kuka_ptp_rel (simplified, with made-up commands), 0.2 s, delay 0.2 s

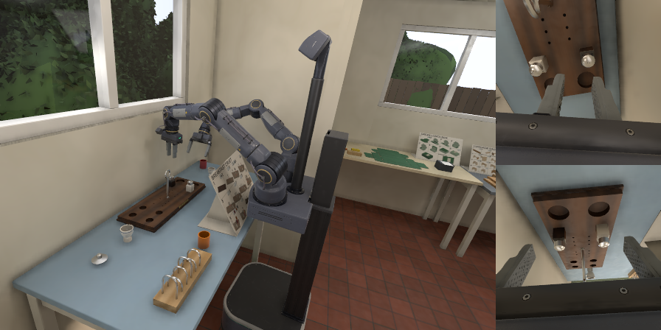R joints 14 59 28 62 -10 65 -88, 608 -95 184, -5 57 -82, -100 -8 0, 107. L joints -9 57 7 52 -26 77 -81, 631 115 228, 1 -1 -100, 98 -19 1, 33. Torso joints 598. Base. Camera -174 1153 721, 31 -87 -37, -92 -38 11

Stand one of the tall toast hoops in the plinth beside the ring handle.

L: PTP_REL {A1 3.86, A2 -6.19, A3 -0.86, A4 8.04, A5 1.99, A6 -4.31, A7 3.84}
L: GRIP(35.5)
